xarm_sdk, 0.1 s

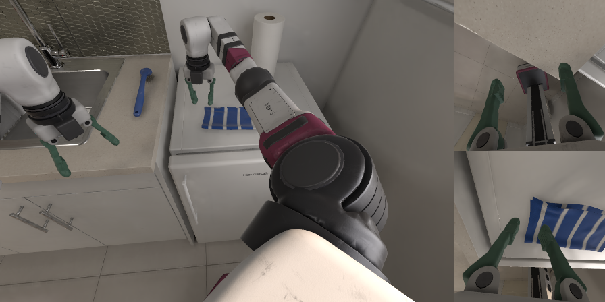R 531 -444 918, 0 0 -100, -84 -55 1, 37. L 522 -78 980, 0 0 -100, 0 -100 0, 100. Camera 99 -59 1340, 41 -49 -77, -77 -64 0
right.set_servo_cartesian([530.8, -444.1, 918.3, 179.7, 0.0, -56.7])
right.set_gripper_position(312)
left.set_servo_cartesian([521.8, -77.9, 979.9, 179.9, 0.1, 0.1])
left.set_gripper_position(850)

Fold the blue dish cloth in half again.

right.set_servo_cartesian([527.2, -442.7, 915.1, 179.7, 0.0, -55.3])
left.set_servo_cartesian([521.9, -77.9, 979.8, 179.9, 0.1, 0.1])
